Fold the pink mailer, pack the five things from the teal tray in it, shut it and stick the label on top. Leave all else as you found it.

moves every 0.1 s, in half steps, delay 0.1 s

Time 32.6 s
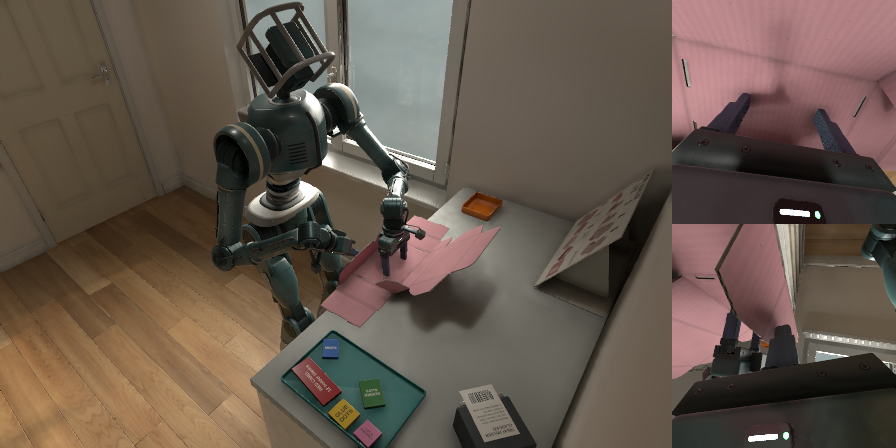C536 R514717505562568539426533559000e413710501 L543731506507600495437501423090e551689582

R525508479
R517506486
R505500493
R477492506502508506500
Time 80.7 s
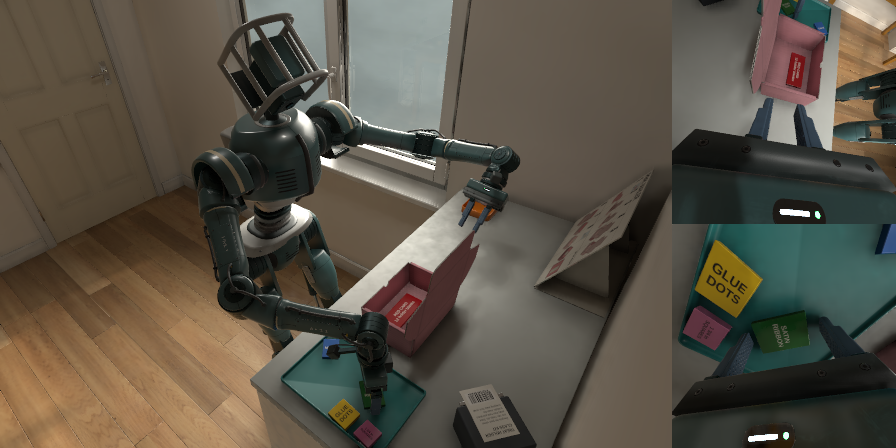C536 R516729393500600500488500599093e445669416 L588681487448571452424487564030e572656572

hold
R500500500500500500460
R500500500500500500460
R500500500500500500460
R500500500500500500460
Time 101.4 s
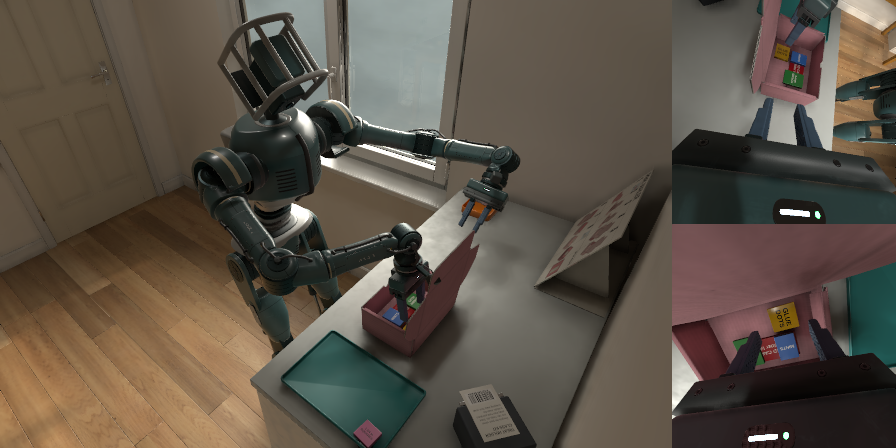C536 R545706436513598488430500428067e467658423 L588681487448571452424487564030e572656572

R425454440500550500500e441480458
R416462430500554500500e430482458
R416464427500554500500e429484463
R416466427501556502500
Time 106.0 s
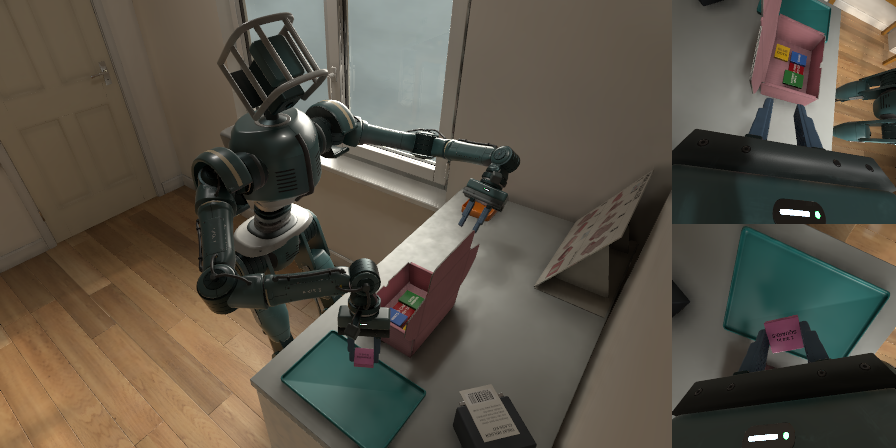C536 R513703401500598482400502508043e438656409 L588680487448571452424487564030e572656572

R555488598501440502500e550496512
R568498589501442502500e564500519
R579508580501442502500
R587516571501440502500
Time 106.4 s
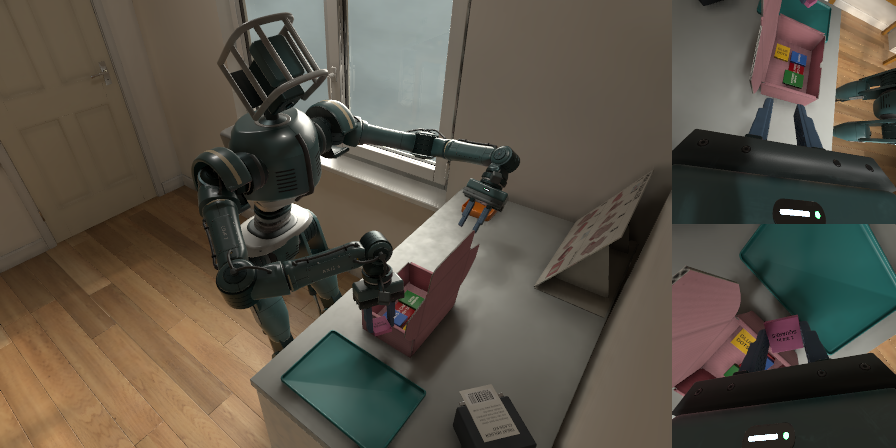C536 R528702423507598484409500460043e452656413 L588681487448571452424487564030e572656572

R590518565500440500500
R582518556500446500500
R570516548500454500500
R543510529500472500500
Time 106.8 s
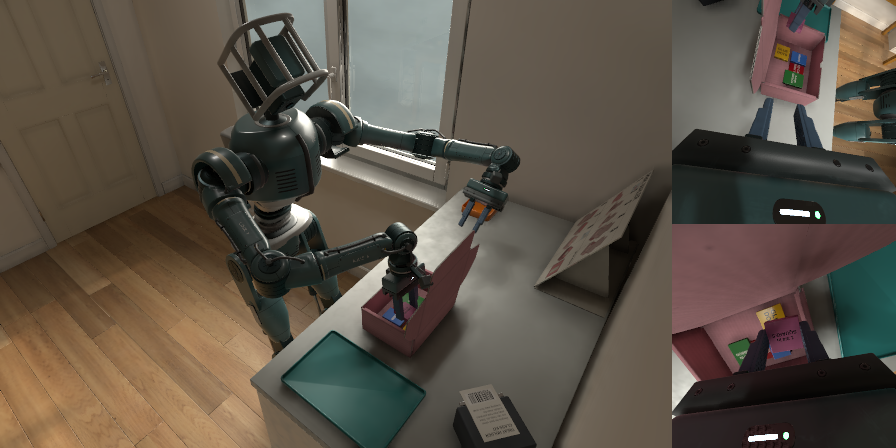C536 R544705434512599488429500430043e464657420 L588681487448571452424487564030e572656572

R518506511
hold
R499500498
hold
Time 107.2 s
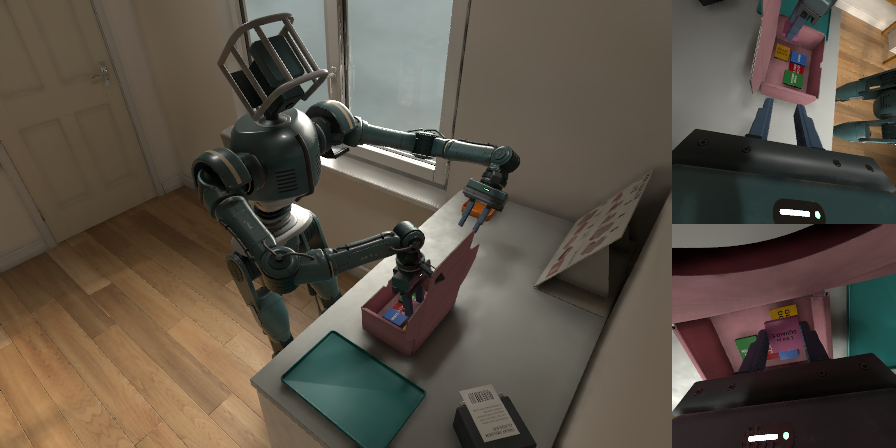C536 R547707436513598488435500424043e468657423 L588680487448571452424488564030e572656572

hold
R500534500
R500566500e495524507
R498582501e495530510
R501576502
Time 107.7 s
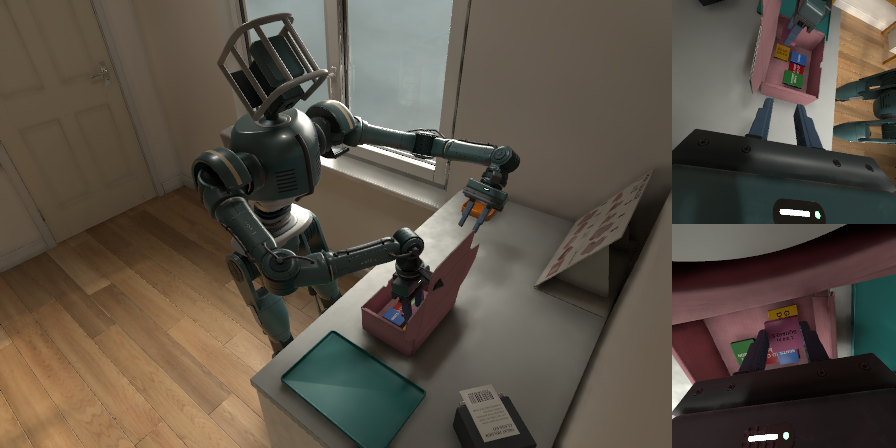C536 R547715436513598488435499424043e468661425 L588680487448571452424487564030e572656572

R501556502
R501532502
R500518500
R500510500502500499514
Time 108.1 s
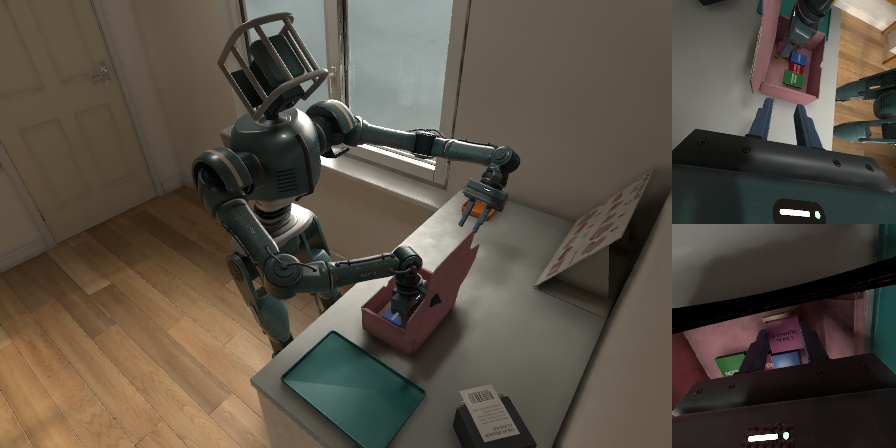C536 R548726436513599488435499424043e468665426 L588681487448571452424487564030e572656572

R500504500502500499513
hold
hold
hold
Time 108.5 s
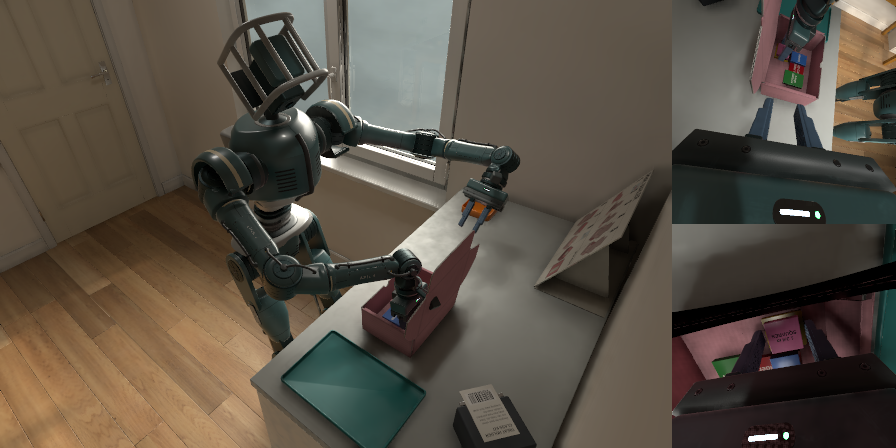C536 R548727436513598489435500424056e467665427 L588681487448571452424487564030e572656572

hold
R499474498
R499448498
R498426501
R494420505500496500500
R488414508500484494500e482464473
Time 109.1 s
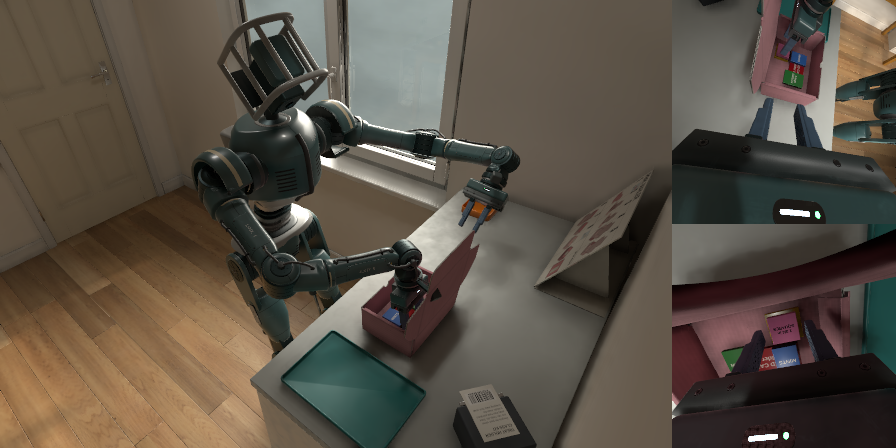C536 R547718436513598489435500424056e467662425 L588680487448571452424487564030e572656572

R481420508502470487484e463466463
R470426502506458482500
R461434488506450479500
R454448468506446479500
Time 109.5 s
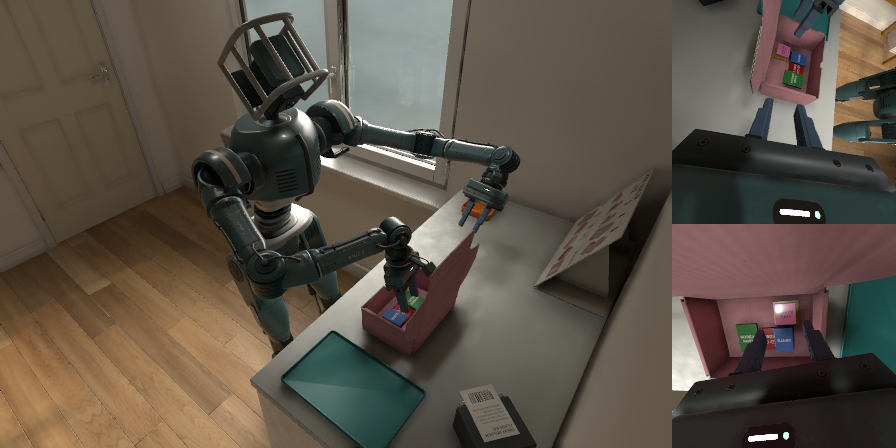C536 R542698438526596496456508411042e455654415 L588680487448571452424487564030e572656572

R453458454507444478500
R453468445507446478500
R453472442507446478500
R455472441506446479500
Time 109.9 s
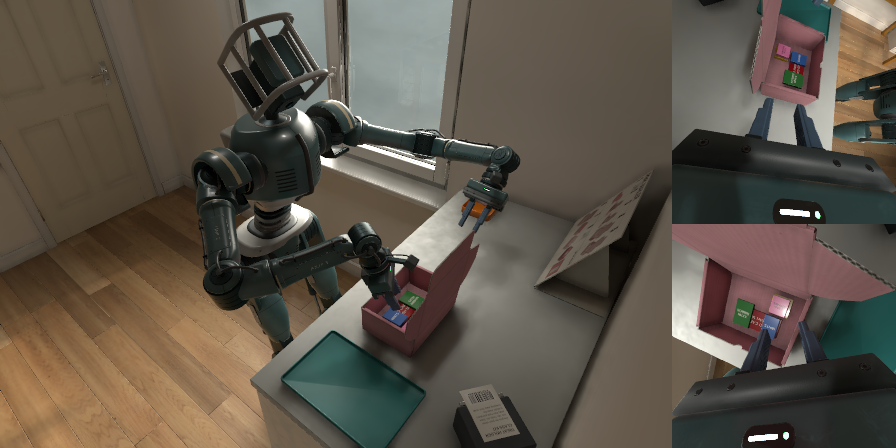C536 R532689427541591513496516401040e435654408 L588680487448571452424487564030e572656572

R458472439505446478500
R470472434506446476500
R484474429507444478500 L503500497500500500510
R508480430506446479500 L521502482499500498500
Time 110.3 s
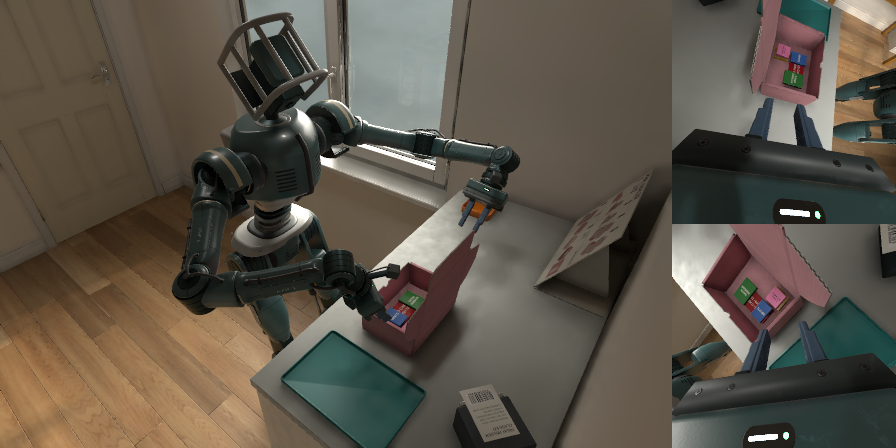C536 R525684416546583531532517407040e426654407 L588680487448571452424488564030e572656572

R528486434505448478500 L543504464497500497500
R537490445504454480500 L549502458499500496500
R540494458504460483500 L541500462499500496500
R539514493501474489500 L513516463
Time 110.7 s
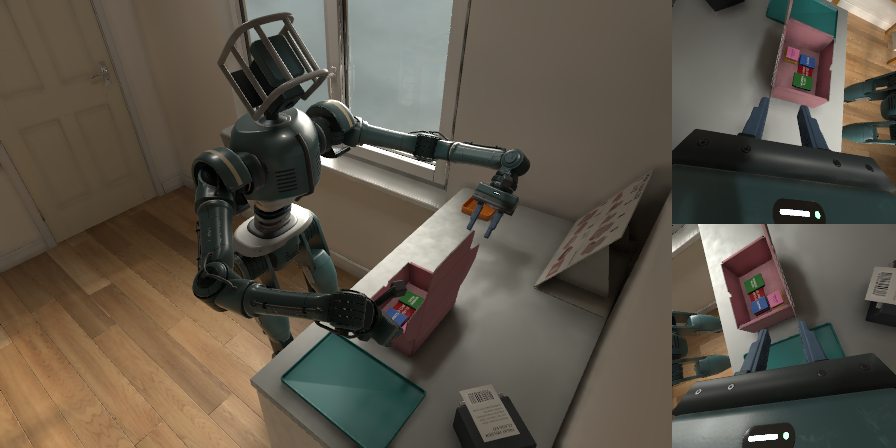C536 R528680401544574551566512426040e440653409 L595681481449571452424489564040e572654561

R535542528 L482540463
R530552538 L467552465
R524546535498500501460 L468544469499498498460
R519530526 L479530478
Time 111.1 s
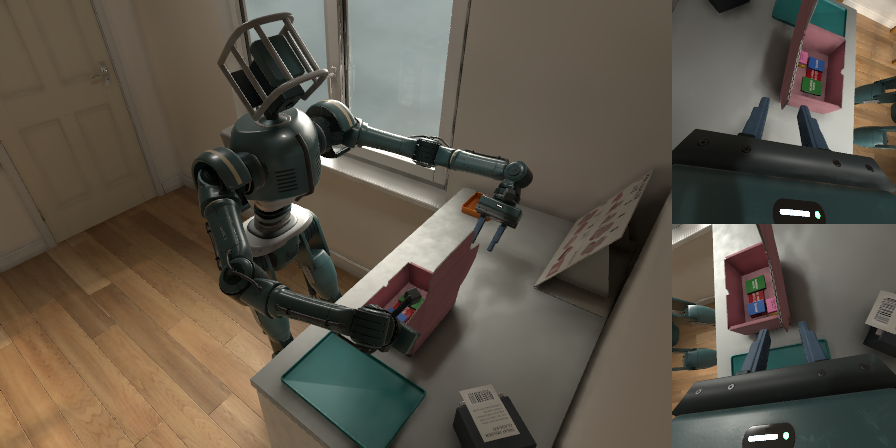C536 R536688405541571557575509434040e451656413 L593689472450572451424491564040e570657555

R510518515 L488518489500500500500e498504501
R504508505 L493508495
R501504502
hold
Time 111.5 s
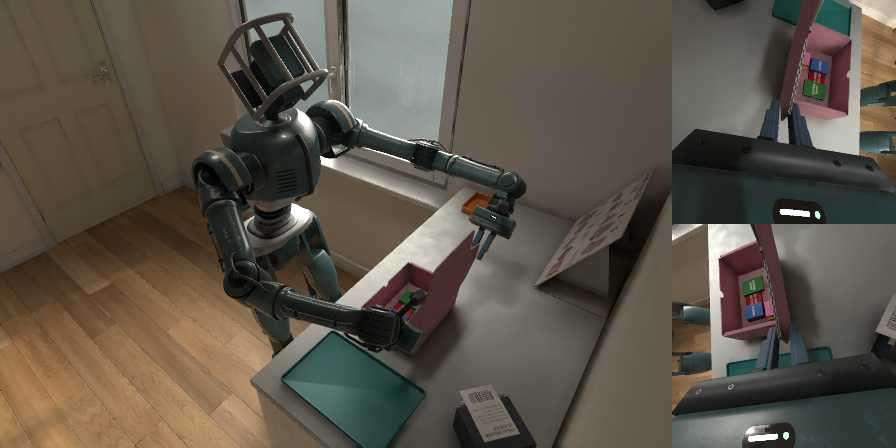C536 R538691407541572556575509434006e451658414 L590692470450572451424491564004e570658555

hold
hold
R492500509498524501500e449508483 L495498504502480499500
R486500517497548503500e407516474 L490498506503458497500
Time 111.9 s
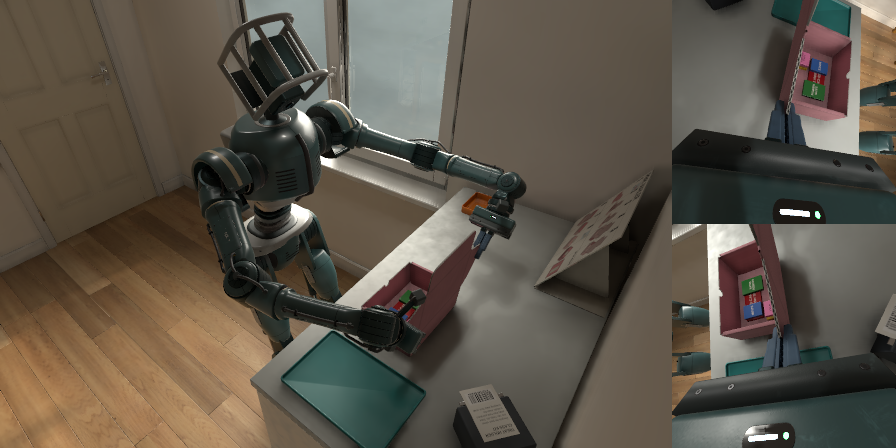C536 R539691408541572556575509434002e451658414 L590692470450572451424491564002e570658555

R480498525495556504500e402512478 L481496511503448497500
R482498526497558505500 L476496512504444499500
R488498526497558505500 L475496508504442499500
R491498526497558505500 L473496505504442499500
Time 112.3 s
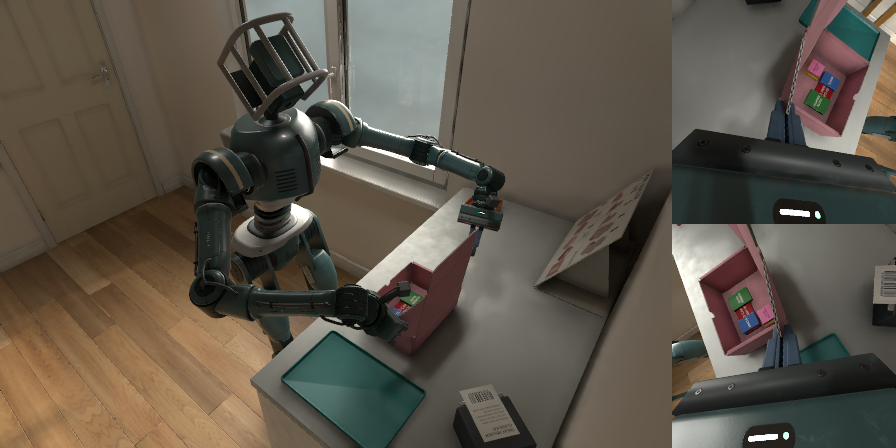C536 R535691412557574535544508411002e432660410 L587692472472574439406492533002e571661572

R494498526495558504500 L470496502504442499500
R496500527495558504500 L469498500504444499500
R501498526495558507500 L469498495506444500500
R505498525495558507500 L471500491506444500500
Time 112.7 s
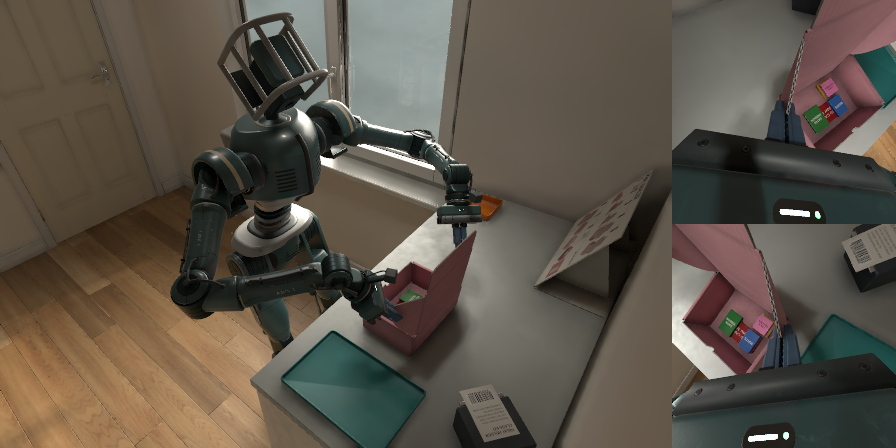C536 R534690418565576503497506400002e425659409 L581691472507577436401495484002e570660581

R509498523495558504500 L472500489504444499500
R509498523494558502500 L473500486504444499500
R514496522494558502500 L476500484506442500500
R515498521494558502500e588508523 L477502483506442500500
